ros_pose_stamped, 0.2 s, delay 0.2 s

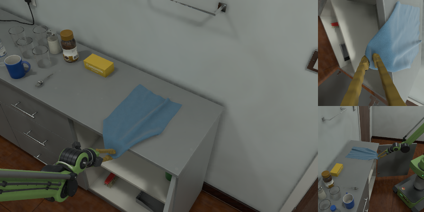R 513 -379 778, 50 -51 -70, 50 -50 71, 8. Camera -288 -367 1893, 67 -18 -72, -22 -97 3
pose: {position: {x: 0.5130, y: -0.3787, z: 0.7777}, orientation: {x: 0.853, y: 0.353, z: 0.143, w: 0.356}}
gripper: {position: 0.0081}

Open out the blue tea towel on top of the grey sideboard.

pose: {position: {x: 0.5128, y: -0.3785, z: 0.7777}, orientation: {x: 0.853, y: 0.353, z: 0.144, w: 0.356}}
gripper: {position: 0.0297}
